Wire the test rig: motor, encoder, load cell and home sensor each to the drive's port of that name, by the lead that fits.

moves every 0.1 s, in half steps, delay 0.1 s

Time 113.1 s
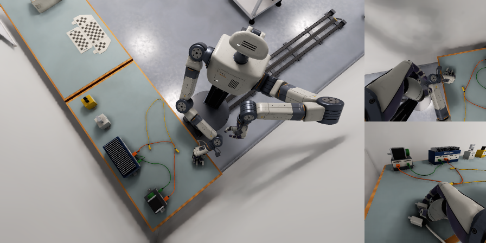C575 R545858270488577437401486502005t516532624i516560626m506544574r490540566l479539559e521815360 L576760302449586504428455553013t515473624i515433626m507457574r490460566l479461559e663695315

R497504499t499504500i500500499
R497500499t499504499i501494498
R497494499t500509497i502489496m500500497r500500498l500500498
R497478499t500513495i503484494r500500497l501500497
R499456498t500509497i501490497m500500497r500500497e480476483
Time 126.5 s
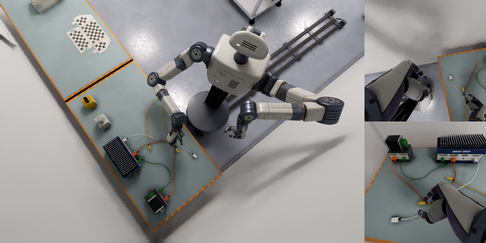C575 R513836296546580461415528456015t516525624i515569625m506543574r490540566l478539559e476810398 L576760302449586504428455553013t515473624i515433626m507457574r490460566l479461559e663695315

R563536473485470519500
R560534472485472519500
R559532475484472517500
R552530478485476514500
R532518488489484510500
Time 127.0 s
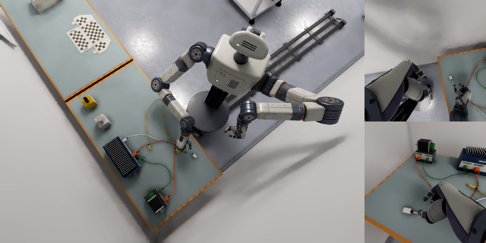C575 R530845289542583463427506432015t516525624i515569625m506543574r490540566l478539559e482815393 L576760302449586504428455553013t515473624i515433626m507457574r490460566l479461559e663695316

hold
R500500500
hold
hold
R518512482505502502500
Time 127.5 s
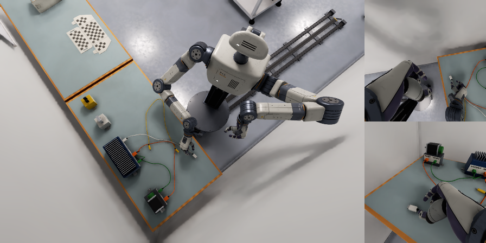C575 R534847287541583462432500427015t516525624i515569625m506543574r490540566l478539559e484816392 L576760302449586504428455553013t515473624i515433626m507457574r490460566l479461559e663695316

R535526467511502504500e533504450
R537536468512500505500
R525538478509500504500t500505500i500496500
R512538489
R504530498t500505500i500495500
